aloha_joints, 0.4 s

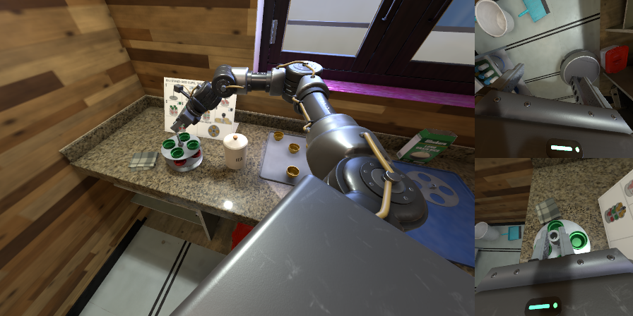R joints 94 50 -95 96 -38 -3 -84, 685 -239 212, 58 49 -65, 65 -76 0, 20. L joints -9 126 8 133 -63 23 144, 338 459 241, 0 0 -100, 0 -100 0, 110. Torso joints 728. Base. Head -43 47. Camera 110 -54 600, 50 -47 -73, -68 -73 0
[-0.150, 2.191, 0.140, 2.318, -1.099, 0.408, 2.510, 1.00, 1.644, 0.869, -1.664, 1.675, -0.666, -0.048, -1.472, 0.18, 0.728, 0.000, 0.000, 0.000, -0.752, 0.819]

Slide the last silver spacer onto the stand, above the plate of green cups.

[-0.152, 2.191, 0.139, 2.316, -1.099, 0.408, 2.508, 1.00, 1.637, 0.855, -1.664, 1.663, -0.659, -0.055, -1.475, 0.00, 0.728, 0.000, 0.000, 0.000, -0.750, 0.820]
